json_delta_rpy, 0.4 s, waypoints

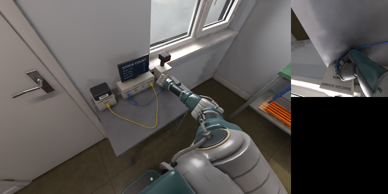R 600 -569 38, 65 -75 -13, -6 11 -99, 0, tips 18 38 123, 17 55 126, 6 45 62, -10 43 55, -22 42 51. Base. Head -33 52. Camera 112 -47 674, 52 -33 -79, -55 -84 0

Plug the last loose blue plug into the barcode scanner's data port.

{"arm": {"position": {"x": 8.5, "y": 1.7, "z": 2.7}, "rotation": {"roll": 0.1, "pitch": -0.5, "yaw": 0.7}, "thumb": {"thumb_x": 1.4, "thumb_y": 27.7, "thumb_z": -12.9}, "index": {"index_x": 5.9, "index_y": -31.0, "index_z": -17.0}, "middle": {"middle_x": 0.0, "middle_y": 0.0, "middle_z": -0.1}, "ring": {"ring_x": -0.2, "ring_y": 0.5, "ring_z": 0.4}, "little": {"little_x": 0.6, "little_y": -0.5, "little_z": 0.3}}, "base": {"forward": 0.1, "left": 0.1, "turn_left": 0.0}}
